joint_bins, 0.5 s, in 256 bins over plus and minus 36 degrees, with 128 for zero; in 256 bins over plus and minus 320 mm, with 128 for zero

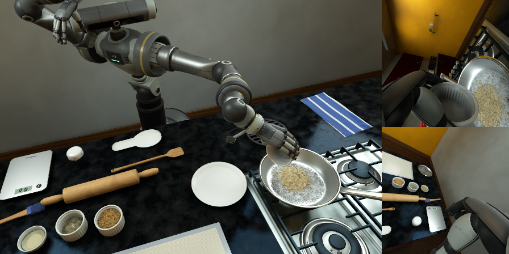R joints 149 9 -66 95 -82 114 -91, 426 72 460, 0 0 -100, 100 0 0, 81, tips 13 -10 103, 18 89 104, 3 89 105, -11 90 102, -24 88 86. L joints -33 86 61 71 26 -80 35, 390 832 189, -42 41 -81, -39 -89 -24, 81, tips 14 13 102, 18 -83 104, 4 -81 106, -10 -77 103, -23 -73 92. Torso joints 206. Camera 1026 904 809, -64 -41 -65, -49 87 -6

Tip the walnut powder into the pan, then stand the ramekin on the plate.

128 128 128 128 128 128 128 255 128 128 128 128 128 128 128 128 128 128 128 128 128 128 128 120 108 150 179 144 117 192 211 128 128 128 128 128 128 128 128 128 128 128 128 128 128 128 128
